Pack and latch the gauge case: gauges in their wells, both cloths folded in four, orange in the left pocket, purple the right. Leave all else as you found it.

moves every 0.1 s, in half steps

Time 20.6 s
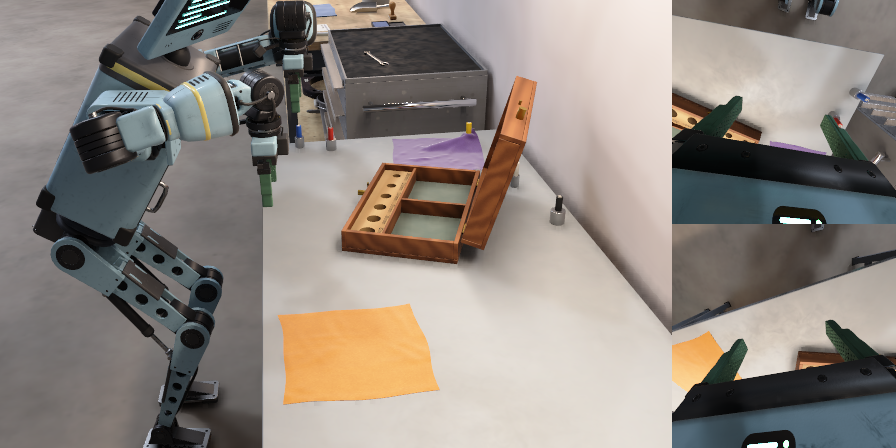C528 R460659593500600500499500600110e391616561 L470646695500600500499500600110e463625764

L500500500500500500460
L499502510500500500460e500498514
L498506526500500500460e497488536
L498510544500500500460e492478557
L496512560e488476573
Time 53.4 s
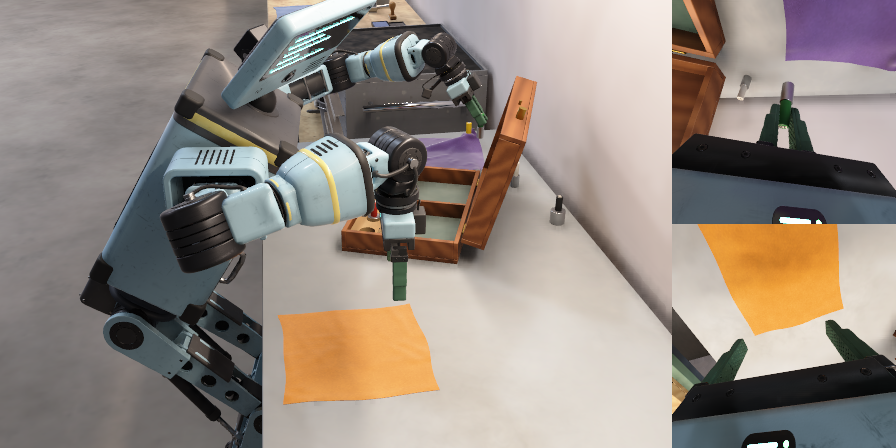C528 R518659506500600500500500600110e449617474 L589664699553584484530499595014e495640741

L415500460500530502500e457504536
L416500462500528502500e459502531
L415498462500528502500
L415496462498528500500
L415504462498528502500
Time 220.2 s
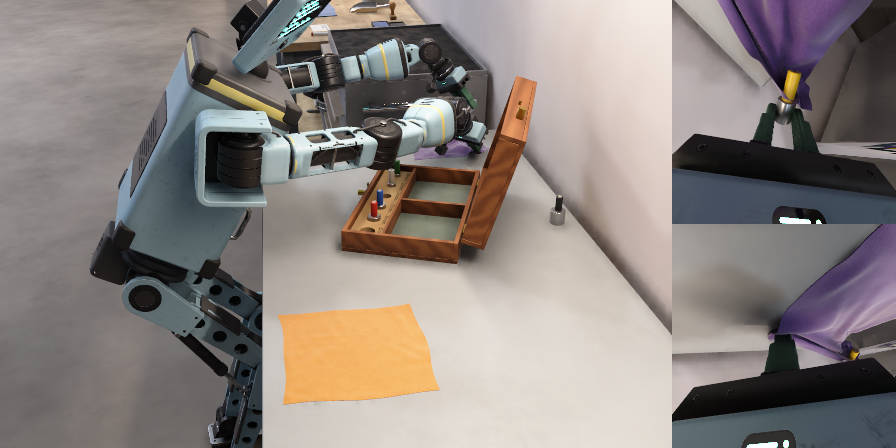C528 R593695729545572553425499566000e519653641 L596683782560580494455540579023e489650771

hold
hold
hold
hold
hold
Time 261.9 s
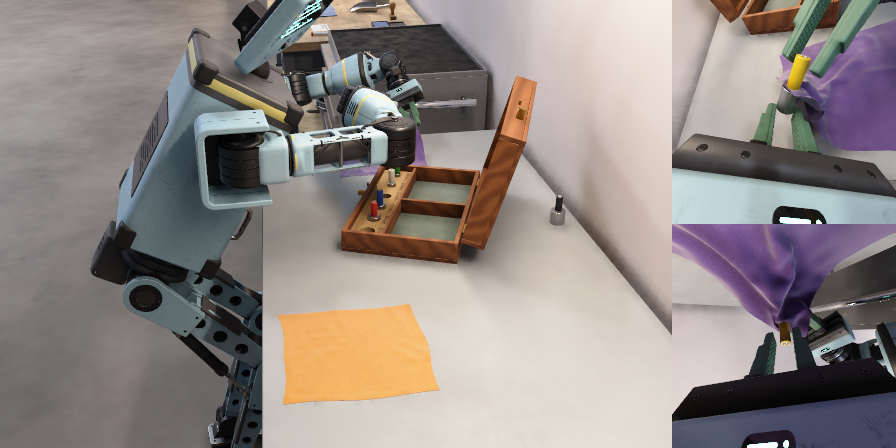C528 R542671737564541565425513565024e526647627 L549682744520559422412546511023e463668791

R512506514e497498510
R509504507e497496506
R505502505e500498502
hold
hold
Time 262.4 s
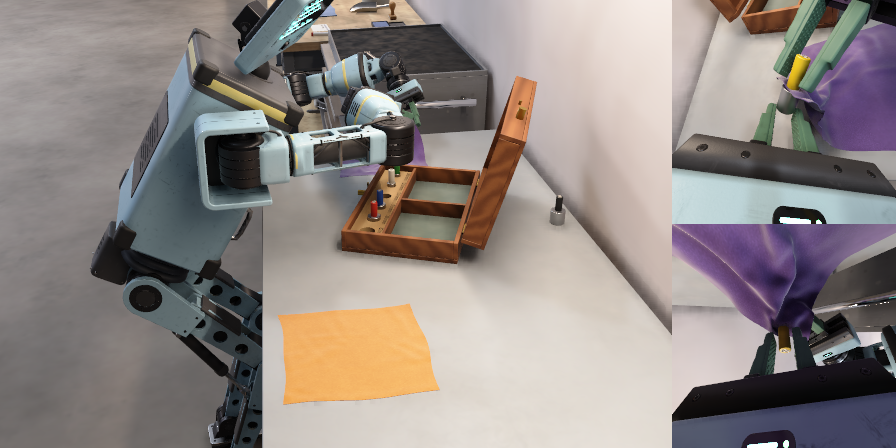C528 R544673739564542565425513565024e526647628 L549682744520559422412546511023e463668791

hold
hold
hold
hold
hold
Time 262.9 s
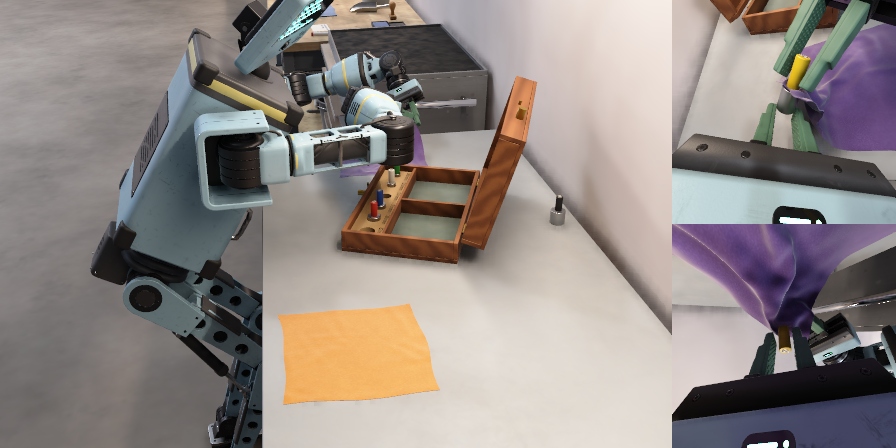C528 R544672739564541565425513565024e526646628 L549682744520559422412546511023e463668791

hold
hold
hold
hold
hold
R500500500500500500476
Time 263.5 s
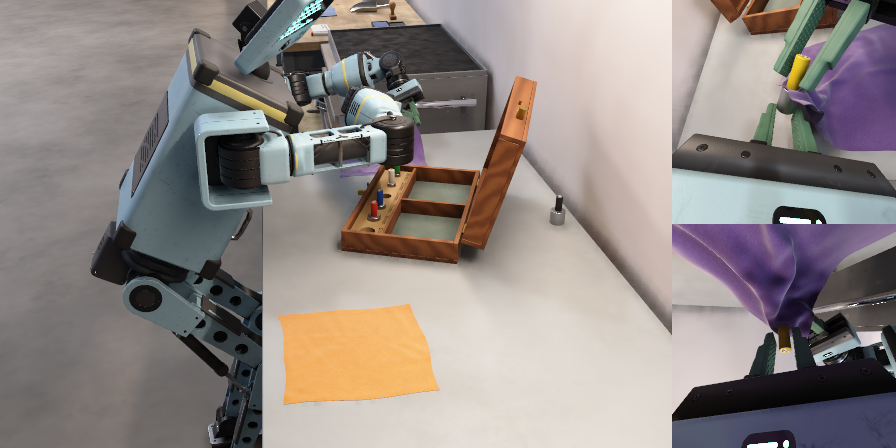C528 R544672739564541565425513565024e526646628 L549682744521559422412546511023e463668791

hold
hold
hold
hold
hold
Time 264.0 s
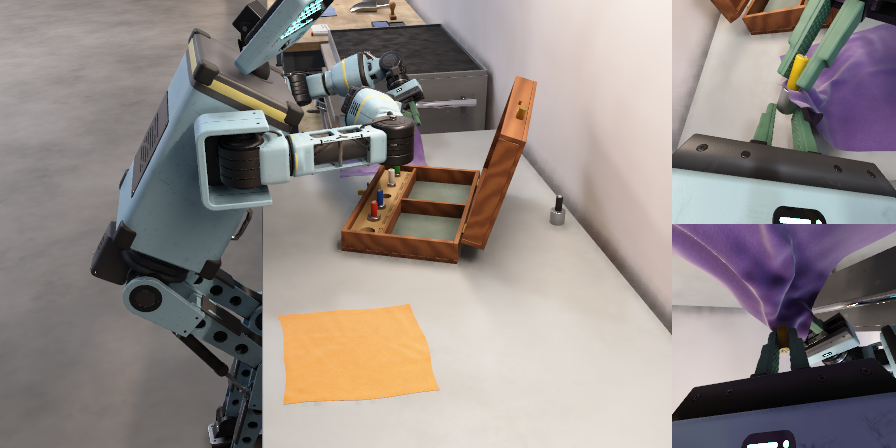C528 R544672740563542565425512565014e526646628 L549682744521559422412546511023e463668791

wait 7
L500500500500500500515
L500500500500500500511
hold
hold
L500498502
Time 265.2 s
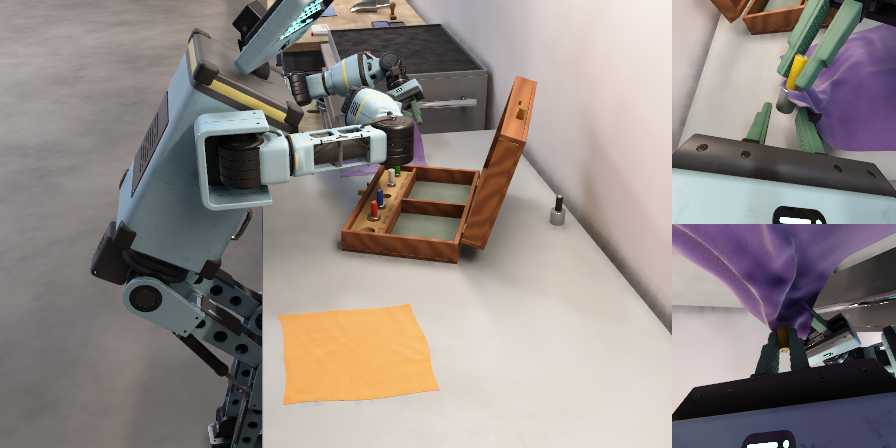C528 R544673739564542565425513565014e526646628 L549682744521559422412546511034e463668791

L499492508
L496486516
L494480525
L494474531
L493472533
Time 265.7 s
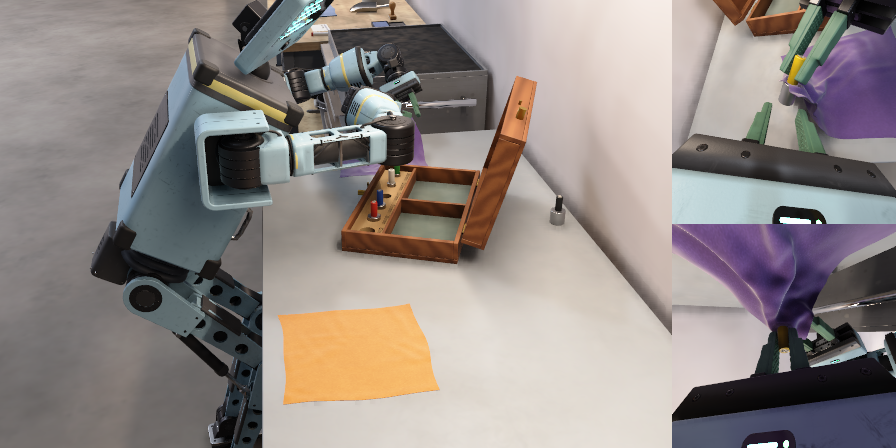C528 R544672739564542565425513565014e526646628 L547677750521558422412546511034e462666793

L492474529
L496484516
hold
hold
hold
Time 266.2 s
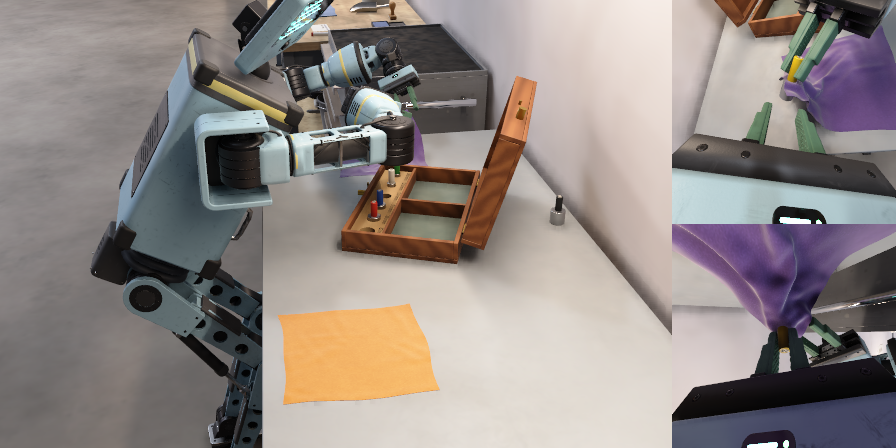C528 R544672739564542565425513565014e526646628 L547674753521559422412546511034e461664793

hold
hold
L500500500500502500466
L496500501505504497500e498492502
R502502500498498500500 L494502503507508493500e495490503
R502502500498496502500 L490502503510514489500
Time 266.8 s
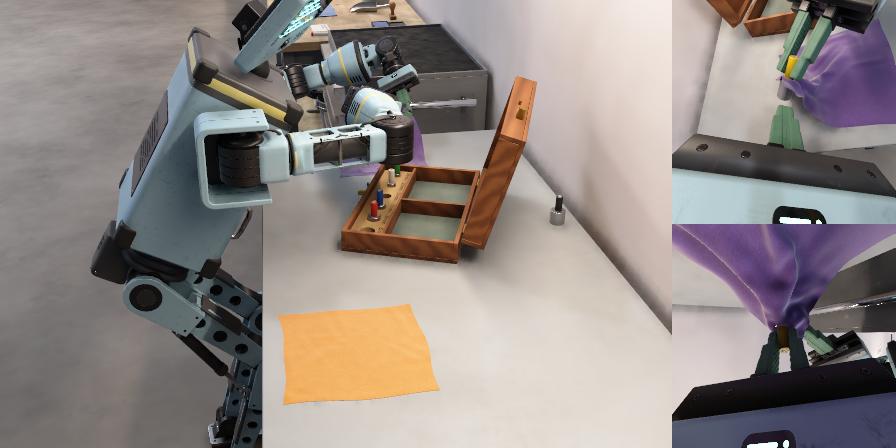C528 R544673740564542565425513565014e526646628 L546674753520560423414548515000e461663794

R502504498497496504500 L487504504512516486500
R502502498496496501500 L487500504514518484500
R502504500496496501500 L485502506517520482500
R504504501495496503500 L485502506517520482500
R504506501495496503500 L487502506517520482500
